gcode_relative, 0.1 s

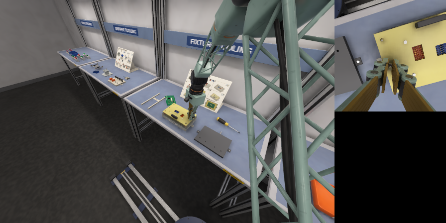R 698 349 949, 0 0 -100, 65 76 0, 9. Camera 54 246 1590, 66 32 -68, 43 -90 0

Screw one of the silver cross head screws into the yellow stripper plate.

G91 G1 X0.0 Y0.0 Z0.0 A0.1 B0.0 C-8.6 S0.0
